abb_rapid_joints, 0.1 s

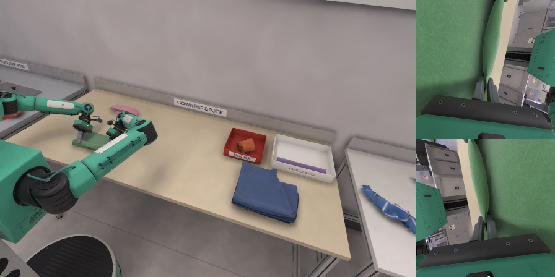R joints 93 20 -114 74 -31 93 -40, 530 -58 27, -77 24 -59, 61 -1 -79, 8. L joints 92 26 -111 75 -37 99 -42, 532 122 27, -77 -20 -60, -62 2 79, 8. Torso joints 529. Base. Camera -243 -822 901, 76 17 -62, 27 -96 7
T_ROB_R: MoveAbsJ [93.5,19.6,-114.2,73.5,-31.3,93.2,-39.6], vmax, fine, tool0;
T_ROB_R: g_MoveTo 7.7;
T_ROB_L: MoveAbsJ [92.0,25.9,-111.3,75.1,-37.3,98.9,-42.4], vmax, fine, tool0;
T_ROB_L: g_MoveTo 8.2;
Set_torso [528.5];
Set_base [0.0,0.0,0.0];

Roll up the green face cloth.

T_ROB_R: MoveAbsJ [93.7,19.9,-114.1,74.3,-31.3,93.0,-39.2], vmax, fine, tool0;
T_ROB_R: g_MoveTo 21.7;
T_ROB_L: MoveAbsJ [92.0,25.8,-111.4,75.0,-37.2,99.1,-42.4], vmax, fine, tool0;
T_ROB_L: g_MoveTo 6.0;
